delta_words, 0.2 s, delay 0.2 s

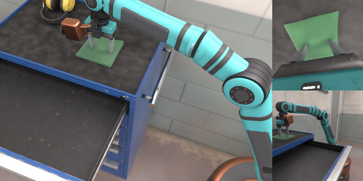R -90 686 771, 0 100 0, 95 0 -33, 73. Camera 1667, 6 78 63, 100 -7 0

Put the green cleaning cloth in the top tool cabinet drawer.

R down 13 near 1
